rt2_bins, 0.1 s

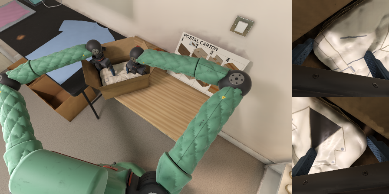R 740 -81 876, 6 13 -99, -36 -92 -14, 110. L 756 124 876, -5 -13 -99, -35 -93 14, 110. Camera 118 -226 1703, 48 6 -87, 9 -100 -2

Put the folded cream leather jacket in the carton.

0 127 126 128 128 128 128 1 129 130 128 128 128 128 4
